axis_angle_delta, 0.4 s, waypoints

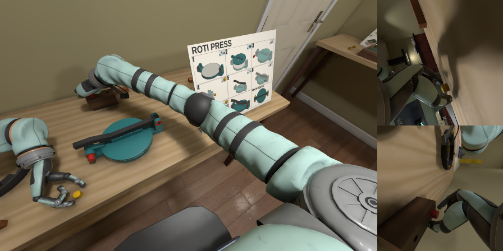R 680 130 71, 69 16 -71, -22 98 0, 21, tips 13 16 104, 13 63 105, 5 36 62. L 338 193 14, -43 -69 -57, 85 -53 1, 20, tips 13 -16 104, 13 -60 105, 6 -37 62. Base. Camera 159 -31 438, 54 -29 -79, -39 -92 7

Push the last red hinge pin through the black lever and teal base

right position: -0.1 0.0 -0.1; gripper: 0.8; thumb: 0.0 0.6 0.0; index: 0.0 -0.7 0.0; middle: 0.0 0.0 0.0
left position: 0.0 0.0 -0.2; gripper: 0.4; thumb: 0.0 -0.9 0.0; index: 0.0 1.2 0.0; middle: -0.1 0.0 0.0
base: 0.0 0.0 0.0
